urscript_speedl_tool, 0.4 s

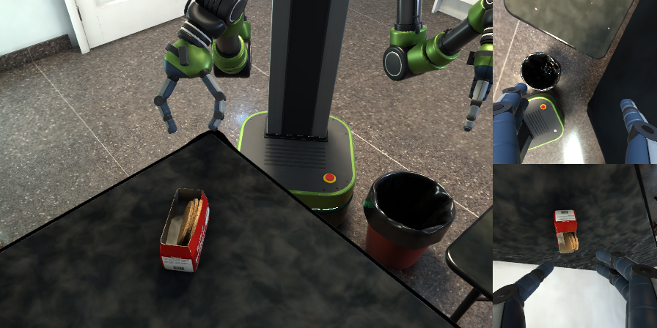R -102 512 601, 7 72 -69, 100 -8 1, 60, tips 0 -39 146, 12 38 147, -12 38 147. L 514 602 756, 4 99 -14, -51 -10 -86, 126, tips 0 75 145, 12 -74 147, -12 -74 147. Camera 704, 0 72 70, 100 0 0

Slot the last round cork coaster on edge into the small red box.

halt
